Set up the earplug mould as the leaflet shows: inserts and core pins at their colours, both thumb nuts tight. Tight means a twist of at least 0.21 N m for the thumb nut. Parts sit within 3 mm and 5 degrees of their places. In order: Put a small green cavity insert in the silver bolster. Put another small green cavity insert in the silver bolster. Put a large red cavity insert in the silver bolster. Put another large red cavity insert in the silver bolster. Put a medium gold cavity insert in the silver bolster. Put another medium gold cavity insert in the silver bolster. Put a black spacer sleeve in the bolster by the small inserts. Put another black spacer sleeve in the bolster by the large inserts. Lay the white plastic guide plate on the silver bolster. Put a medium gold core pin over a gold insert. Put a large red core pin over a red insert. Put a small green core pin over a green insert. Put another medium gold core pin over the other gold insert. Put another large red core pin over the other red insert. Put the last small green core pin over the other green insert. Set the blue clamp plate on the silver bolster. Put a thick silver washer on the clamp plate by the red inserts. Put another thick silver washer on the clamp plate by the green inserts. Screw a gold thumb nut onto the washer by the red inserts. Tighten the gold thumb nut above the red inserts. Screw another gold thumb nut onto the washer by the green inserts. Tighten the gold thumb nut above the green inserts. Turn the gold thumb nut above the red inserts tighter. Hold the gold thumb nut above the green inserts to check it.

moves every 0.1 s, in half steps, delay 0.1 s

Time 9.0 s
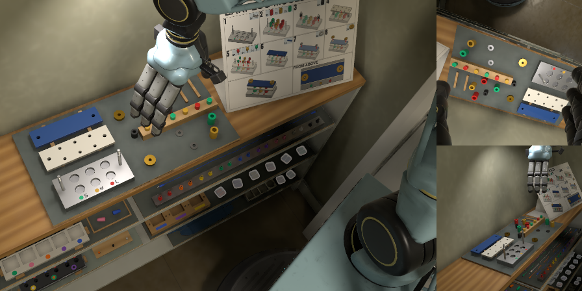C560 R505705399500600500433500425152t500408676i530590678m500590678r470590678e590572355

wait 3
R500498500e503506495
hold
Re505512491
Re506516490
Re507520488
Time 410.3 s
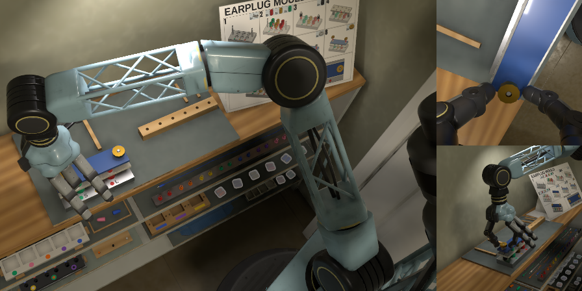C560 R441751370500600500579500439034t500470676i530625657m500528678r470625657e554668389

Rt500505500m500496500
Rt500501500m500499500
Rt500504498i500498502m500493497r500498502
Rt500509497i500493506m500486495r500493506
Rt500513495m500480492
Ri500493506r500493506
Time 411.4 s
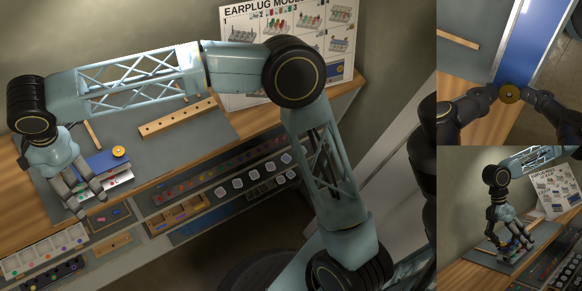C560 R441752370500600500571500429024t500475675i530609669m500523677r470609669e554667388

R500498500500580500500i500497502r500497502
R500498500500588500500i500496502m500481494r500496502
R500500500500590500500e501480468
R500500500500590500500
R500500500500590500500i500497502m500481493r500497501
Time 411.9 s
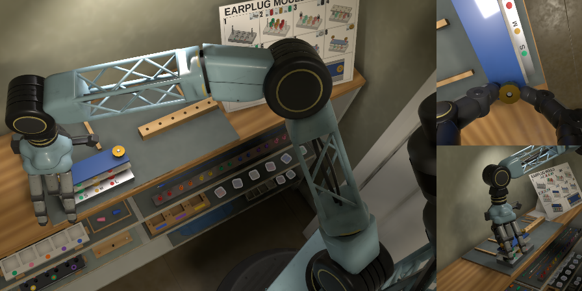C560 R441752370500600500498500400024t500475675i530602673m500523677r470602673e554661379

R500500500500590500500i500496502r500496502
R500498500500590500500
R500498500500590500500i500499500r500496502
R500500500500590500500i500499500e498490473
R500500500500590500500i500498501
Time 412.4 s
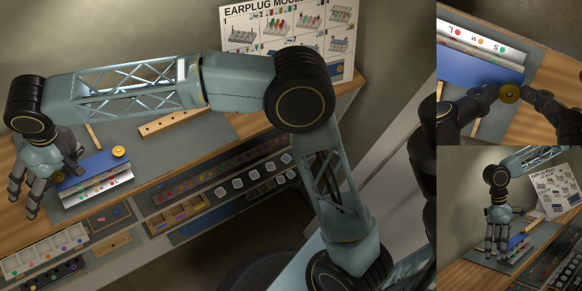C560 R441752369500600499424500436024t500475675i530599675m500523677r470597676e553657370

R500500500500590500500
R500500500501590498500i500497501r500498500
R500500500501590498500
R500500500500590500500
R500500500500590500500
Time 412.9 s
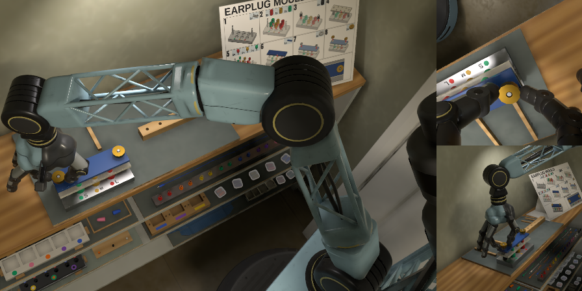C560 R440752369500600499401500515024t500475675i530595676m500523677r470594676e552654362

R500500500500590500500
R500498500500590500500e498494480
R502500501502590501500
R502500501500590500500
R500498500500588500500
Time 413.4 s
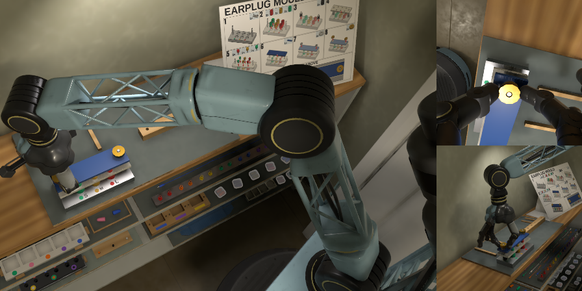C560 R440752369500600500446500584024t500475675i530595676m500523677r470595676e551653355

R500500500500586500500
R501500498500586500500
R500500500500586500500
R500500500500586500500
R500500500500586500500
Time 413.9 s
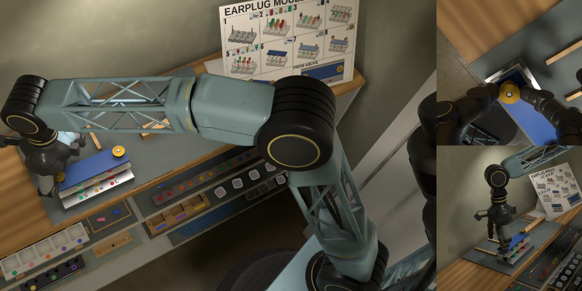C560 R440752369499600500524500597024t500475676i530595676m500523677r470595676e550652349

R501500498500586500500e497498486
R501500498501586498500
R500500500500586500500
R500500500500574500500
R500498500500558500500
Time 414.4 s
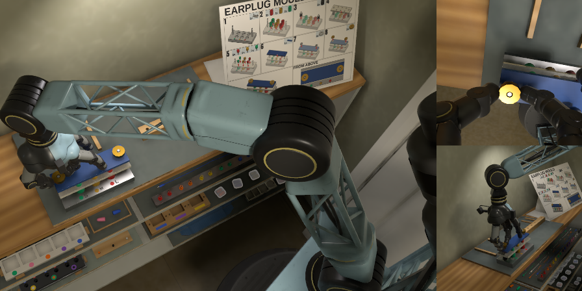C560 R440752370500600500585500552024t500475676i530595676m500523677r470595676e549651344

R500500500500534500500
R500500500500512500500
hold
hold
Rt500507497m500488496
Rt500501500m500498500
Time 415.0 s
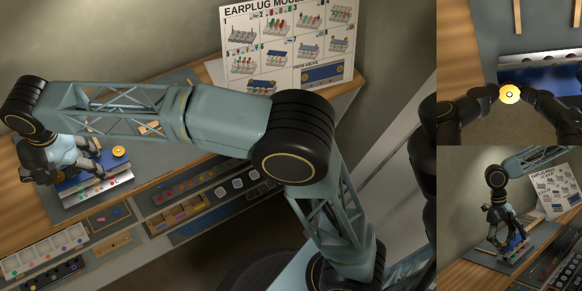C560 R440752370500600500592500539026t500475676i530595676m500524678r470595676e549652343

Rt500499500m500501500
hold
Rt500499500
Rt500499500m500500499
Rt500495500i500502499m500503500r500502499
Rm500504500
hold
Ri500513493r500513494
Ri500517490r500520489
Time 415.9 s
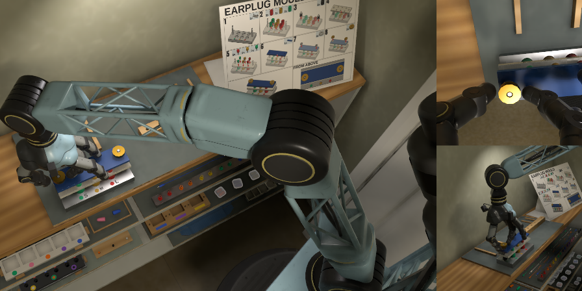C560 R440752370500600500592500539036t500469676i530597675m500528678r470596675e549652343

Ri500516490r500517490
R502498501500492500500i500515490r500515489
R502498501500472500500i500511492r500511491
R501500498500450500500i500509493
R501500498500430500500i500505495r500505496
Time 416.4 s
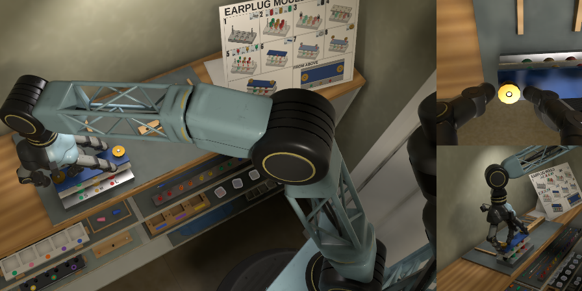C560 R440752370500600500586500551036t500469676i530620661m500529678r470621660e549651344

R500500500500418500500i500504497
R500500500500412500500
R500500500500412500500
R502500501500412500500
R500500500499412502500
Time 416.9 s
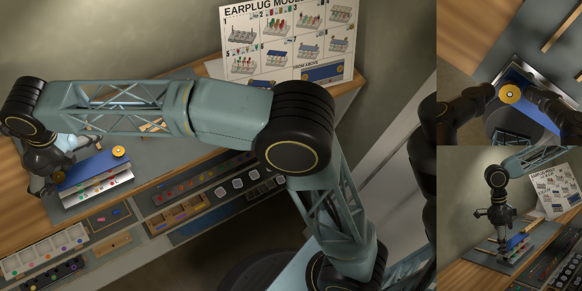C560 R440752369500600500525500597036t500469676i530625657m500529678r470624657e550652349

R500500500500412500500e506504529
R500500500500412500500
R501500503498412499500
R502498501498412499500
R500498500500412500500
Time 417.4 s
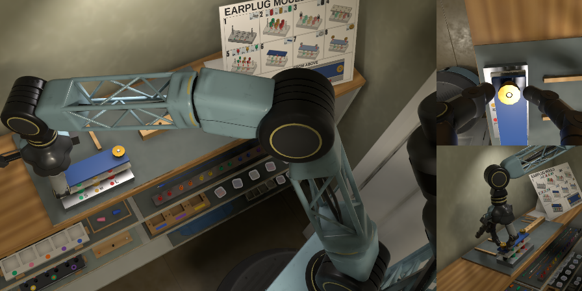C560 R440752369500600500444500583036t500469676i530625657m500529678r470624657e551653356

R501500498500412500500
R501502498500414500500
R502500501500414500500
R500500500500412500500
R499500502500412500500
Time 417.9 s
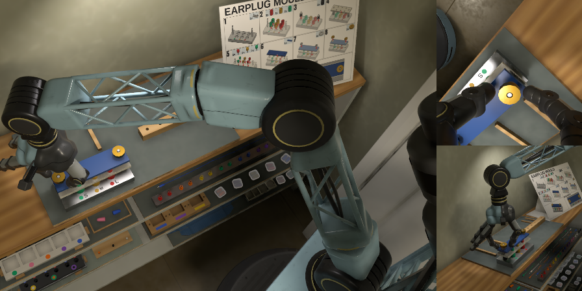C560 R441752369500600500401500515036t500469676i530625657m500529678r470624657e552654362

R500500500498412499500e504510535
R502498501500412500500
R501500503500412500500
R500500500500412500500
R500500500500412500500
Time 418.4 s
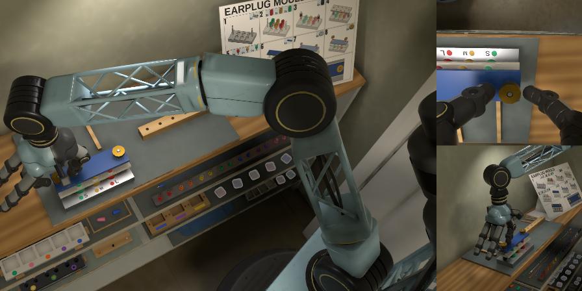C560 R441752369500600500422500437036t500469676i530625657m500529678r470624657e553657370

R500500500500410500500
R500500500500408500500e500520538
R500500500500408500500
R500500500500410500500
R501498498500408500500
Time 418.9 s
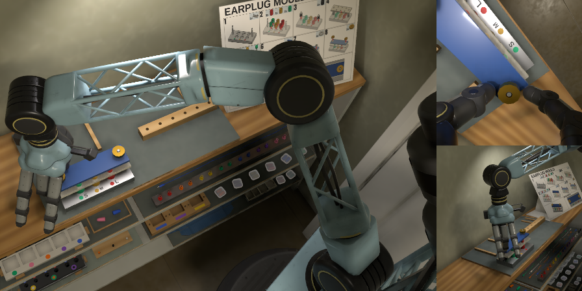C560 R441752370500600500497500400036t500469676i530625657m500529678r470624657e554661379

R500500500500408500500
R500500500500408500500
R500502500500410500500e495528542
R499502502500424500500
R501500503500440500500
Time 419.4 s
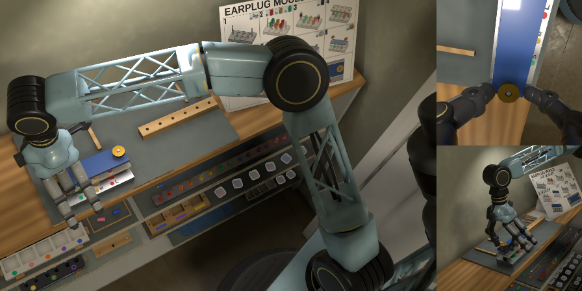C560 R441752370500600500573500432036t500469676i530625657m500529678r470624657e554667389

R501498498500464500500
hold
hold
Rt500501500
R500500500t500504500m500496500
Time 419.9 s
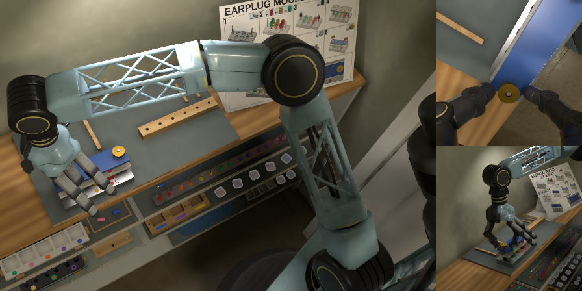C560 R441752370500600500586500450036t500469676i530625657m500529678r470624657e554669391

Rt500505500
Rt500505500
Rt500505500m500496500
Rm500496500
Rt500501500m500499500
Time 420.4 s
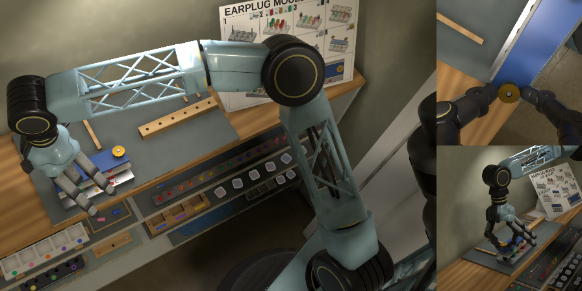C560 R440752370500600500586500449026t500474676i530625657m500523678r470624657e554669391

Rt500505498i500498502m500494498r500497503
Rt500510496i500494505m500487495r500493506
Rt500513495i500491508m500482493r500493506
Ri500491507r500492506
Rt500513496i500492506m500482494r500492506
Ri500492506r500492506
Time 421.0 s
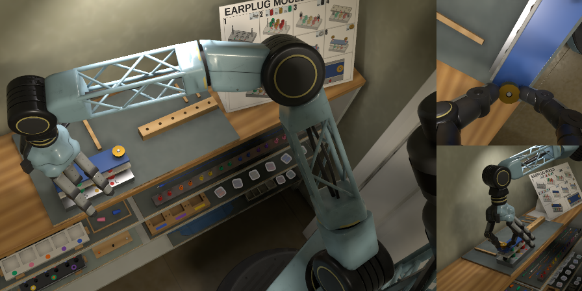C560 R440752370500600500586500449023t500476675i530616665m500522677r470616664e554669391

R500498500500516500500i500492505r500492505
R500500500500538500500i500492505r500492505
R500500500500562500500i500495503r500493504
R502500501500580500500i500494503r500492504
R500500500500588500500e501478468
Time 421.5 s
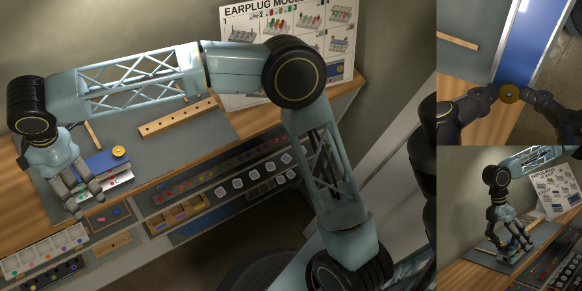C560 R441752370500600500564500423022t500476675i530605671m500522677r470605672e554665385

R500500500500590500500t500512496i500495503m500483494r500494503
R502498501500590500500i500495502m500484494r500494503
R502498501500590500500
R500500500500590500500t500511496
R501500498500590500500i500497501
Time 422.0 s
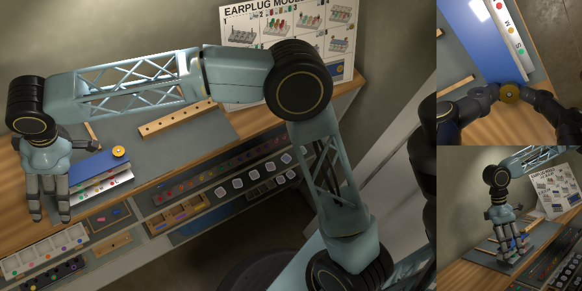C560 R441752370500600500485500401022t500476675i530597675m500522677r470596676e554659376

R501498498500590500500
R500500500500590500500e498490473
R500500500500590500500
R500498500500590500500
R501500498500590500500
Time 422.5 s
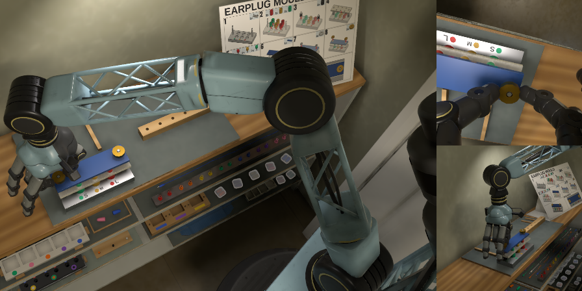C560 R441752369500600500416500446022t500476675i530595676m500522677r470595676e553656367

R500500500500590500500
R500498500500590500500
R500500500500590500500
R500500500500590500500
R500498500500590500500
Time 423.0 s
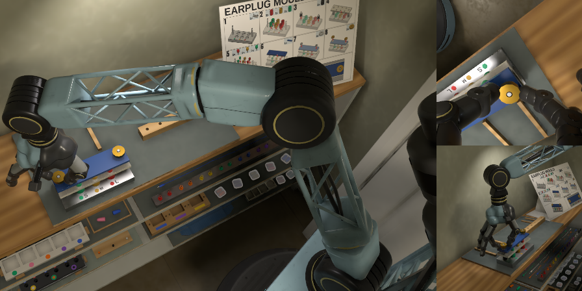C560 R440752369500600500404500528022t500476675i530595676m500522677r470595676e552654359

R500498500500590500500e497496482
R500500500500590500500
R500500500500588500500
R500500500500586500500
R500500500500586500500
